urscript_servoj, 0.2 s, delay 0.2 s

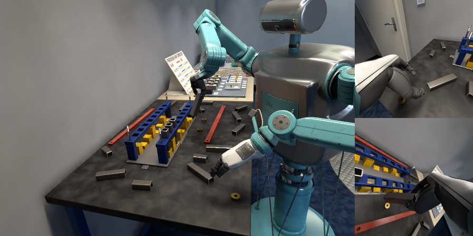R joints 146 13 -122 107 -61 110 -29, 414 -179 200, -16 -17 -97, 15 -98 15, 9, tips 17 30 124, 18 64 125, 7 45 63. L joints 88 66 -84 128 -135 54 -78, 526 180 80, 15 -55 -82, -97 -26 0, 28, tips 15 -17 124, 16 -76 126, 6 -43 74. Torso joints 229. Base. Camera 818 674 502, -30 -87 -39, -93 36 -8
servoj([2.5562, 0.2302, -2.1215, 1.8691, -1.0662, 1.9177, -0.5103]) # right
rq_move(231) # right
set_thumb([0.017, 0.030, 0.124]) # right
set_index([0.018, 0.064, 0.125]) # right
set_middle([0.007, 0.045, 0.063]) # right
servoj([1.5347, 1.1456, -1.4692, 2.2304, -2.3628, 0.9359, -1.3590]) # left
rq_move(182) # left
set_thumb([0.015, -0.017, 0.124]) # left
set_index([0.016, -0.076, 0.126]) # left
set_middle([0.006, -0.043, 0.074]) # left
set_torso([0.229])
set_base([0.000, 0.000, 0.0000])

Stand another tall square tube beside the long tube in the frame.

servoj([2.6748, 0.4081, -2.2309, 1.9461, -1.4213, 1.8553, -0.9480]) # right
rq_move(255) # right
set_thumb([0.020, 0.058, 0.113]) # right
set_index([0.020, 0.037, 0.113]) # right
servoj([1.4295, 1.1372, -1.4792, 2.2051, -2.5046, 0.8037, -1.2577]) # left
set_index([0.015, -0.077, 0.126]) # left
set_middle([0.006, -0.044, 0.073]) # left
